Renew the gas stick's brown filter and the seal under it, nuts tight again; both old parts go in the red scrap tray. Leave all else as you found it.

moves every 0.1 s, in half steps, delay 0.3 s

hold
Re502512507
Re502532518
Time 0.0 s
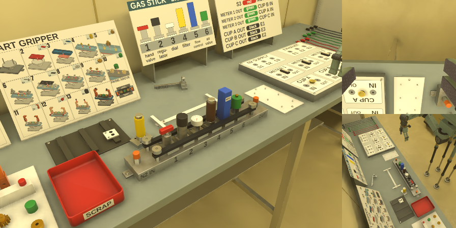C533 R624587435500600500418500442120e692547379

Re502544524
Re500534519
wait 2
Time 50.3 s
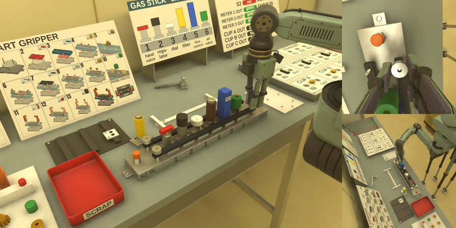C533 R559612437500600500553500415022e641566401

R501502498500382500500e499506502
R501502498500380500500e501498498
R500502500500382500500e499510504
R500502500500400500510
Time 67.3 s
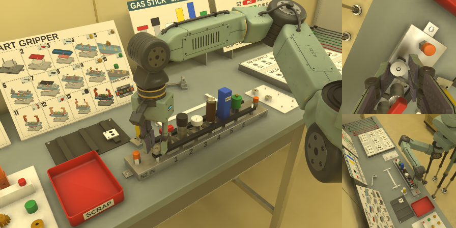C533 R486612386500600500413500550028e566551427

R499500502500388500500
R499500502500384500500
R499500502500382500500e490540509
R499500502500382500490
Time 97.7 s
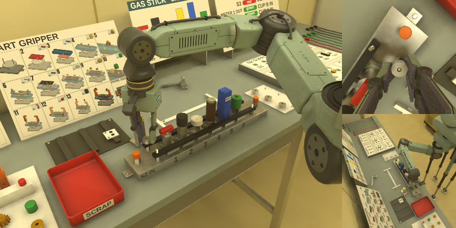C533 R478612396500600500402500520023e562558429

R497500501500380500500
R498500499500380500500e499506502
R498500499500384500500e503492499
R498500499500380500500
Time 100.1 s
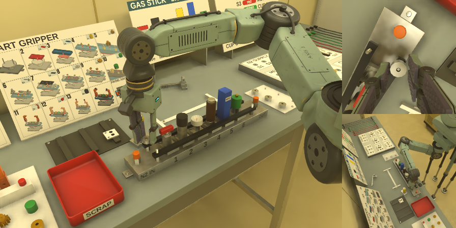C533 R478612397500600500414500551028e563551427

R498500499500382500500
R498500499500380500500e492536510
R498500499500380500500
R500500500500382500490e493536508
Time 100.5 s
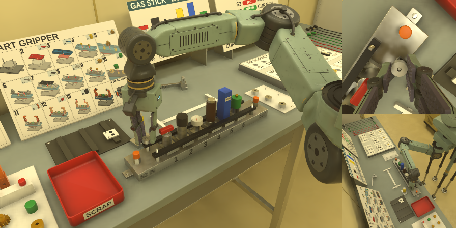C533 R478612397500600500402500520023e563555428

R500500500500382500500e494532506
R500500500500382500500
R500500500500384500500e495518502
R500500500500380500500e501492498
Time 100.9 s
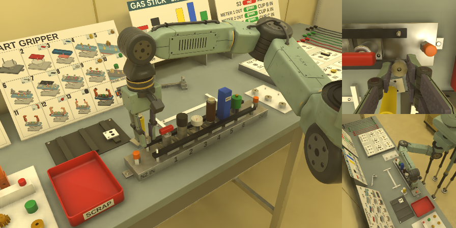C533 R478612397500600500423500436022e561563430

R500500500500386500500e500500500
R500500500500392500500e495516502
R500500500500408500500e501490498
R500500500500442500500e506476496
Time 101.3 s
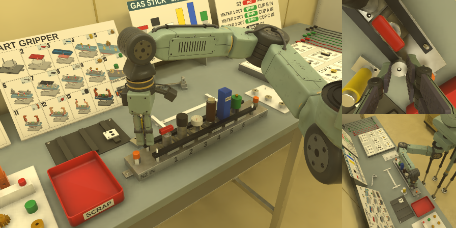C533 R478612397500600500502500400022e561566431

R500502500500480500500
hold
hold
R500502500500550500510
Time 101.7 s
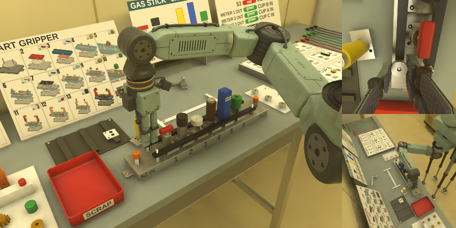C533 R478612396500600500563500422022e561565431

R500502500500600500506e506470494
R500500500500616500500
R500498500500618500500e507464492
R500498500500620500500e508460490
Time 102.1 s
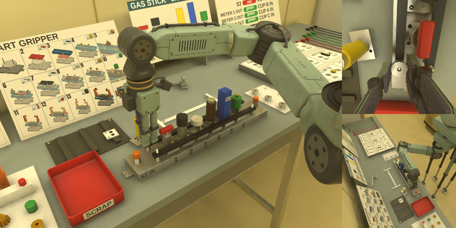C533 R478612396500600500552500415024e561564431

R502500501498616499500
R502500501500616500500e503490497
R499500502500620500500
R498500499499616502500e499506502
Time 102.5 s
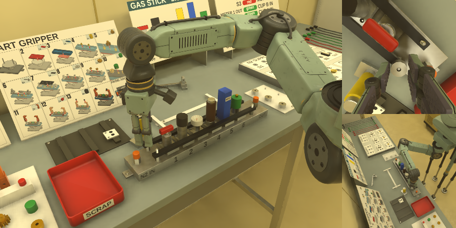C533 R478612396500600500466500406028e562555429

R500498500500616500500
R500500500500618500500e500500500
R500500500500616500500e499506502
R501500498500610500500
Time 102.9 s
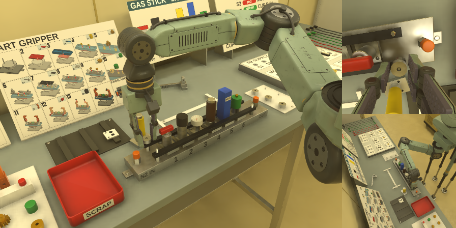C533 R478612397500600500406500467028e563554428

R500500500500584500487
R500500500500506500500
R500500500500426500500e497522508
R499500502499390502500
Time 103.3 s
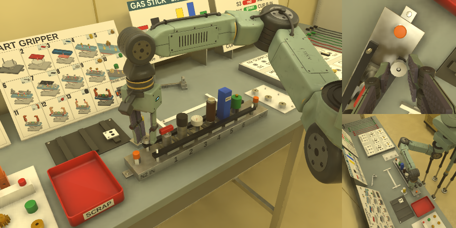C533 R478612397500600500414500550028e563553428

R499500502500384500500e494538511
R497500501500380500500e493534508
R497500501500380500490
R497500501500384500500e493534508
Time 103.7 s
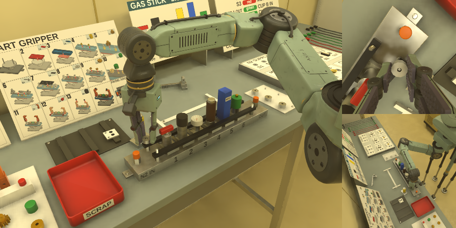C533 R478612396500600500402500520023e563557429

R498500499500384500500
R498502499500384500500e494524504
R498502499500382500500e503492499
R498502499500382500500e503492499
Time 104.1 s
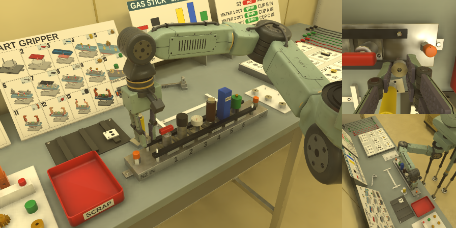C533 R479612396500600500424500435022e561564431

R498502499500382500500
R498502499500392500500e502500501
R500502500498416499510e505484498
R500502500498492499506
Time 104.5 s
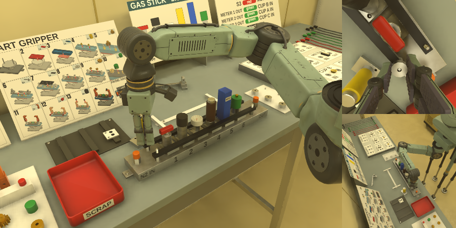C533 R478612397500600500503500400022e560566431

R500500500500574500500e506476496
R500498500502610501500
R501500498500616500500e509466493
R500500500500616500500
